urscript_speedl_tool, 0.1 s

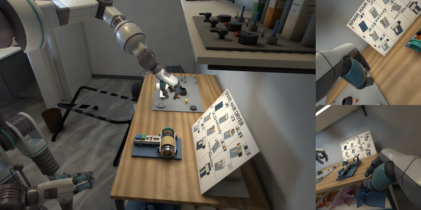R -272 662 481, 40 50 77, 92 -25 -32, 6, tips 22 45 153, 30 71 155, 6 71 154. L 84 576 955, 14 98 17, -95 8 31, 11, tips 22 -36 154, 23 -81 155, 8 -54 93. Base. Camera 728, 1 56 83, 100 -2 0

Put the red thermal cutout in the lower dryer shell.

speedl(in_tool([0.000, 0.000, 0.000, 0.00, 0.00, 0.00]), a=5) # right
rq_move(241) # right
set_thumb([0.000, 0.000, 0.000]) # right
set_index([0.000, 0.000, 0.000]) # right
set_middle([0.000, 0.000, 0.000]) # right
speedl(in_tool([-0.166, -0.029, 0.024, -0.06, 0.00, -0.71]), a=5) # left
rq_move(231) # left
set_thumb([0.000, 0.000, 0.000]) # left
set_index([0.000, 0.000, 0.000]) # left
set_middle([0.000, 0.000, 0.000]) # left
set_base([0.000, 0.000, 0.00])
